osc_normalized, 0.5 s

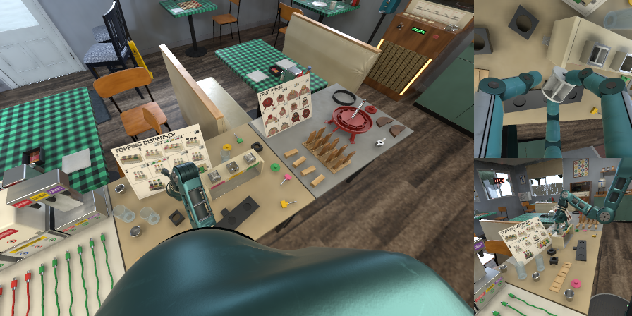R 471 -3 214, 22 -28 -93, -14 -96 25, 37, tips 0 -26 152, 24 14 153, -24 14 153. Base. Head -25 55. Camera 95 -31 923, 52 -24 -82, -42 -91 0

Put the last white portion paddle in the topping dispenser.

[0.252, -0.556, -0.007, -0.074, 0.081, 0.119, 0.70, 0.000, 0.000, 0.000, -0.006, -0.006, 0.000, 0.006, 0.000, 0.000, 0.000, 0.000, 0.000, 0.000, 0.000]
